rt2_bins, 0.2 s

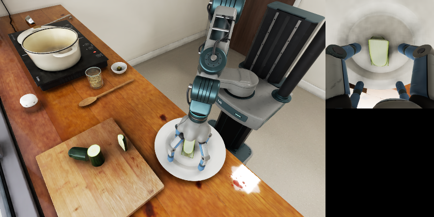R 515 96 37, 16 11 -98, 18 97 14, 124, tips 0 -69 158, 68 0 158, 0 75 158, -74 0 158. Camera 820 282 646, -44 -49 -75, -77 64 4

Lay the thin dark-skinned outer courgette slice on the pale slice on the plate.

0 128 128 128 128 128 128 61 128 128 128 128 128 128 128 124 129 131 128 129
